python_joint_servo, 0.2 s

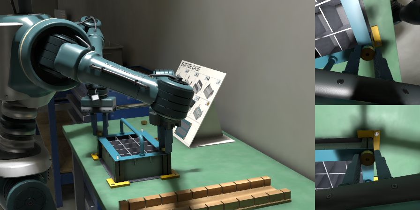R joints 63 51 -79 120 -110 90 66, 371 -185 93, 0 0 -100, 3 -100 0, 27. L joints 97 24 -120 133 -105 66 -19, 262 76 93, 0 0 -100, -77 64 -1, 25. Torso joints 477. Base. Camera -262 -1315 529, 46 86 -23, 88 -48 -3
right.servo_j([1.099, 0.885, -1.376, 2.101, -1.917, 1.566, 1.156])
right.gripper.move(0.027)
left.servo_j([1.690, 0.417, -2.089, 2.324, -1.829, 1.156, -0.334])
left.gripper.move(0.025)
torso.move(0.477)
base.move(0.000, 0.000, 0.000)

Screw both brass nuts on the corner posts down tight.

right.servo_j([1.068, 0.881, -1.343, 2.100, -1.929, 1.584, 1.472])
right.gripper.move(0.000)
left.servo_j([1.734, 0.390, -2.135, 2.321, -1.818, 1.101, -0.791])
left.gripper.move(0.001)
